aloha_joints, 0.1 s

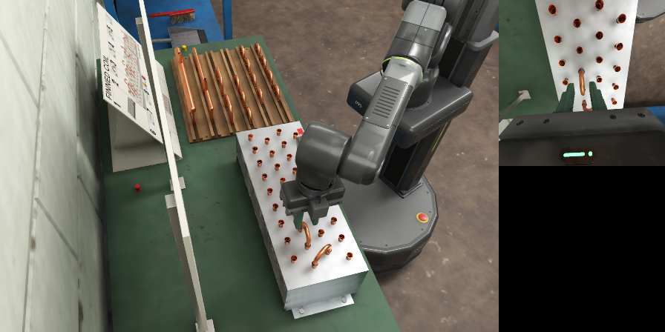R joints -26 52 52 0 76 -43, 669 230 176, 0 0 -100, -94 35 0, 26. Torso joints 456. Base. Camera 1034 532 926, -37 -50 -78, -81 58 1
[-0.462, 0.904, 0.902, -0.002, 1.334, -0.749, 0.23, 0.456, 0.000, 0.000, 0.000]

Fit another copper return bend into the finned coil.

[-0.419, 0.843, 0.977, 0.007, 1.324, -0.793, 0.23, 0.456, 0.000, 0.000, 0.000]
